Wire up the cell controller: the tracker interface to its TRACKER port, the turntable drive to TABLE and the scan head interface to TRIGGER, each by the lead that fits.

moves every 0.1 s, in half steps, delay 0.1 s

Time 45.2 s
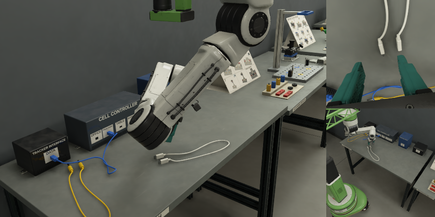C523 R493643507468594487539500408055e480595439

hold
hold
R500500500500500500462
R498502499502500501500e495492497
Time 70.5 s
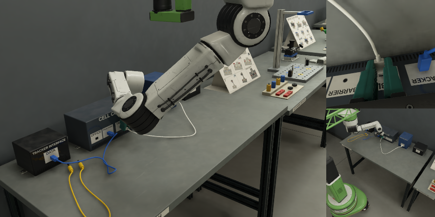C523 R450651550474594522435500424015e476594455

R483500515
R484500514
R488500511
hold
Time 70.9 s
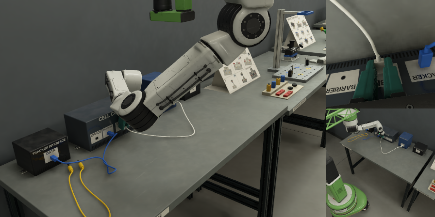C523 R448651551475595521435500424015e475593457

hold
R489500510
R490500508
R491500506
R495500504
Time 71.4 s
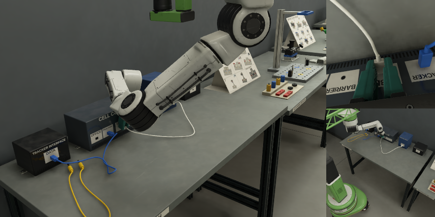C523 R448651551475595521435500424015e475594456

R498500503
R500500500e498496496
R503500499
R503500499500500500500
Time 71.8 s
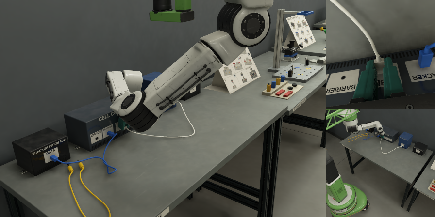C523 R448651551474594523435500424015e475593455

hold
hold
R503500499500500500512
hold
hold
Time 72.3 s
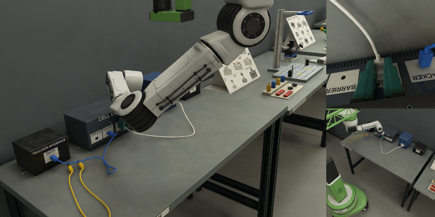C523 R449651551473594523435500424015e475593455

hold
hold
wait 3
R502492497
R506486494
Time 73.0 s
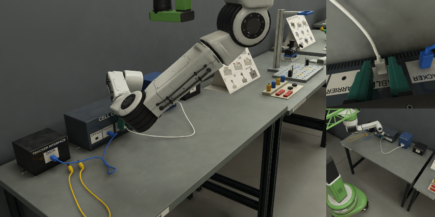C523 R449651551474594522435500424027e475593455

R513476487
R522468481498500499528
R532462468
R539462458500502500500
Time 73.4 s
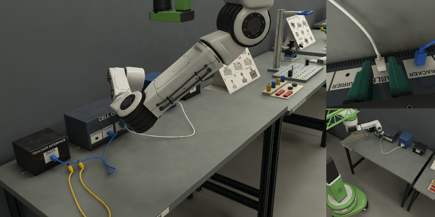C523 R453645548474594522435500424027e475593451

R529468447500504500500
R514480438500506500500e509490437
R486490429500510500500
R464496427498514499500
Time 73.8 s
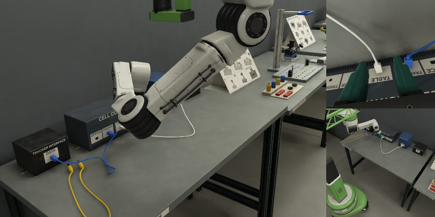C523 R457639535474594523432500427051e478591437

R448502426499514497500
R442506424501514498500
R438506422500516500500e516476439
R438504422500516500500e512472444
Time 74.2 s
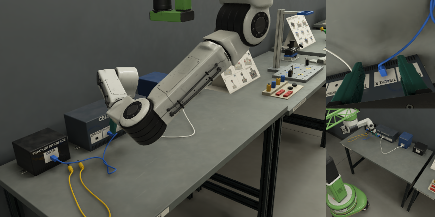C523 R445640519478594526424500435055e481587423

R438504422500516500500
R440504423500516500500
R439504425500516500500
R439506425500514500500
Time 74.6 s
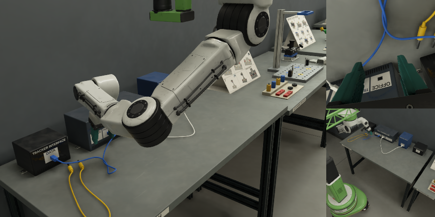C523 R432641503481594528417500444055e484583413

R446506432500514500500
R456504443499512502500e503484485
R467502460499508502500
R478500474500504500500
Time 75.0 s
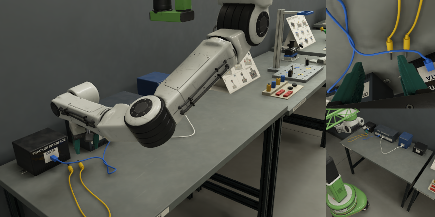C523 R421642489484594530412500453055e485580410

R490500486500502500500
hold
R500500500
hold
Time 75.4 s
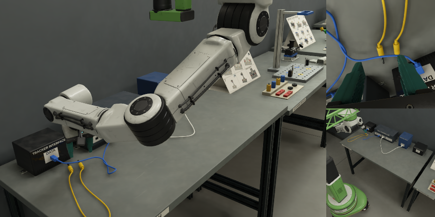C523 R419642487484594530411500454055e485580410

hold
hold
hold
R501498503
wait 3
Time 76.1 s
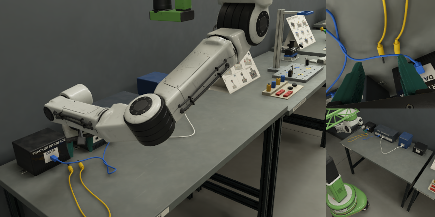C523 R419642487484594530411500454055e485580410

R500506500500500500471
R500512500
R502520501
R502526501
R502532501
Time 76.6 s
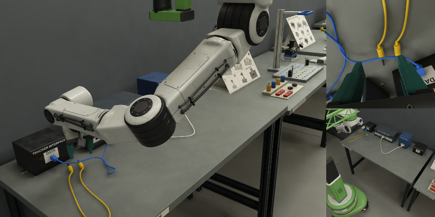C523 R419645487484594530411500454047e486582411

R500534500500498500500
R500536500
R499534502
R497532505
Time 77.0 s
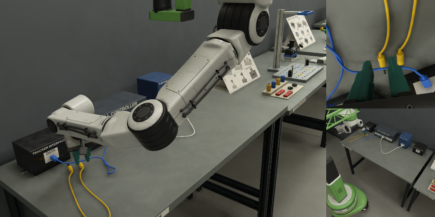C523 R419653487484594530412500453026e487586413

R496528509
R494524513e491504513
R490518515
R489512517
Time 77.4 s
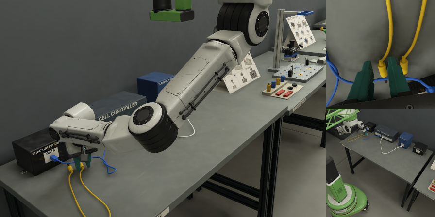C523 R418659490484594530412500453026e485587417

R490508520
R492504516
R495502511
hold
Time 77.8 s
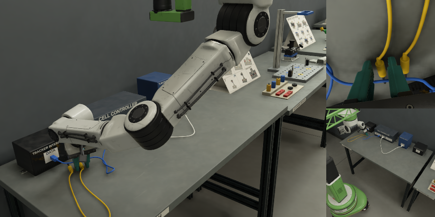C523 R416661493484594530412500453026e483588420

R499500502
R500500500500500500474
hold
hold
hold
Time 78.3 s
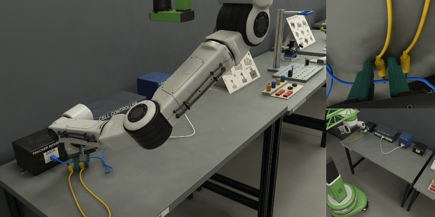C523 R416661494484594530412500453017e483588420

hold
hold
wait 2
R502498497
R506496490
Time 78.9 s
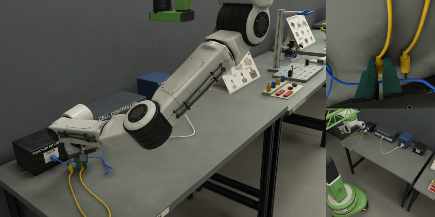C523 R416661493484594530412500453013e484588420

R511492479
R517492470
R520490461
R525486454
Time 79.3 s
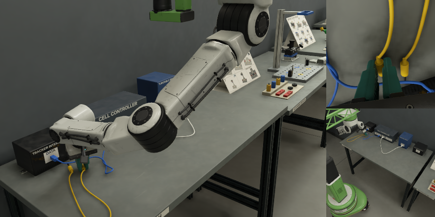C523 R419659487484594530412500453013e488588414

R525474454
R522464462500500500500e524482459
R521452478500498500500e514474464
R522444495
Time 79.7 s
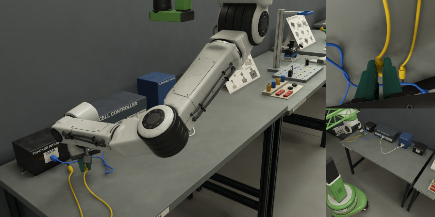C523 R424652479483594530412500452013e493585405

R529450518500496500500
R535464542501492498500
R543480566500488500500
R551492583500486500500
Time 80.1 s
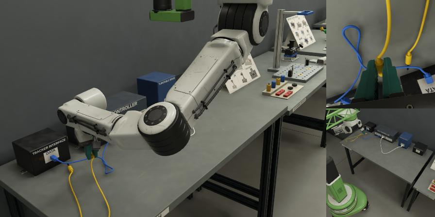C523 R431644487482594529415500447013e493584405

R554498589500486500500
R553500591500486500500e473518547
R555500592500486500500
R555500592501486498500
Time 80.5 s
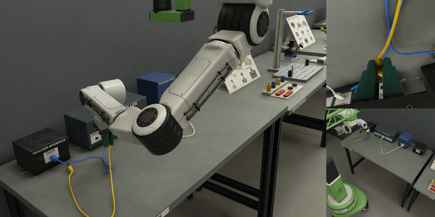C523 R443644507479594527421499439013e488588415

R555500592501486498500
R555500592500486500500
R556500591499486502500
R553500588500486500500e480520582
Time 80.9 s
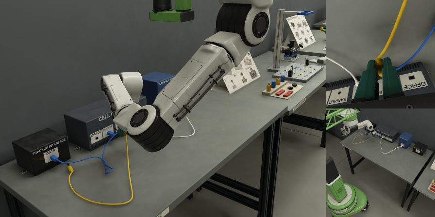C523 R455644527476594524428500431013e483595431

R548500581500488500500e484516577
R542500568500490500500e489514569
R531500548502492501500
R518500531
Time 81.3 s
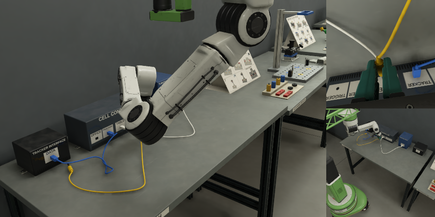C523 R464644541474594523434500425013e481598445

R509498515500498500500
hold
hold
hold
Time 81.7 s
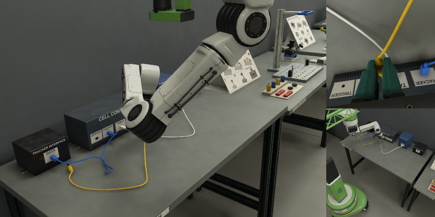C523 R465644543474594522435500424013e481598447

hold
R505502508
R509504515
R519508529
R526512541
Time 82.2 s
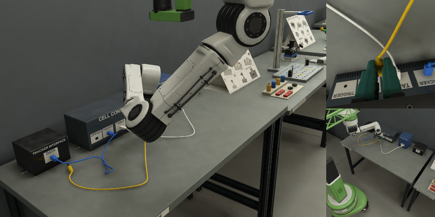C523 R467645547474594522435500424013e481599451

R535514553
R538516560
R538516560e502504560
R533516557
